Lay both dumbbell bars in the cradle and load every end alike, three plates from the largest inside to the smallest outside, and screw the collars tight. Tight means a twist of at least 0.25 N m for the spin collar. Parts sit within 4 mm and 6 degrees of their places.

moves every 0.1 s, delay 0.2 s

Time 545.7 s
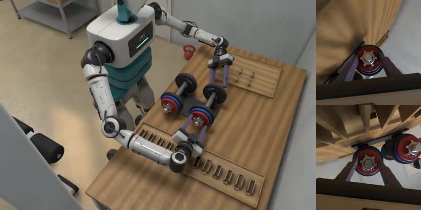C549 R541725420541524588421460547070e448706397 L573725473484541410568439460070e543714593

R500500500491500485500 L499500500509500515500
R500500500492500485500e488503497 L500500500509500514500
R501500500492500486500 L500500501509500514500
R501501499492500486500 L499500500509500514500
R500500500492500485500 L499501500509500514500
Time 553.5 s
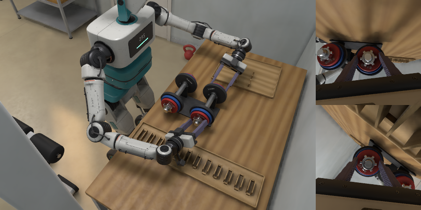C549 R542725420561522576425549545070e432713398 L573725473445551434583527451070e557702569

R500500500500500500460 L500500500500500499460
R500500500500500500460 L500500501500500499460
R500500500500500500460 L500500500500500500460
hold
R500500500500500500460 L500500500500500500460
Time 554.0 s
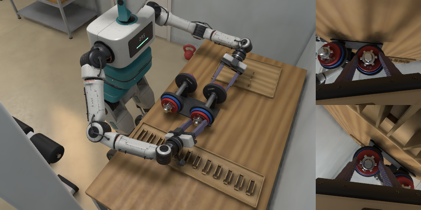C549 R542725420561523576426550545062e432713398 L573725473445551434583527451070e557702569

R500500500500500500490 L500500500500500500490
R500500500501500501490 L500500500500500499490
R500500500502500503490 L500500500498500496490
R500500500504500506500 L500500500496500493500
R500500501507500511500 L500500500494500490500
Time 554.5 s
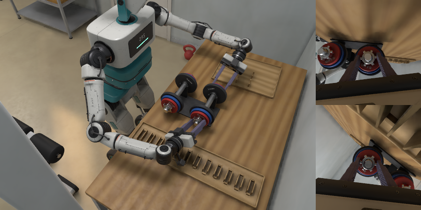C549 R542725420561523576425548545055e432713398 L573725473445552434583526451056e557702570

R500500501508500514500 L500500500492500487500
R500500501509500514500 L501500500491500486500
R500500501509500514500 L501500500491500486500
R500500501509500514500 L501500500491500486500
R500500501509500514500 L501500500491500486500
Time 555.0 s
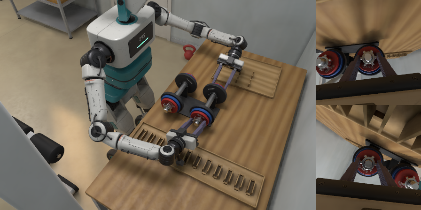C549 R541725420555525580417524550055e437710397 L573725473457553427586499449055e554706579

R500500501509500514500 L501500500491500486500
R500500501509500514500 L501500499492500486500
R500500500508500514500 L501500499492500486500
R500500500508500515500 L501500499491500486500
R500500500509500515500 L501500499491500486500
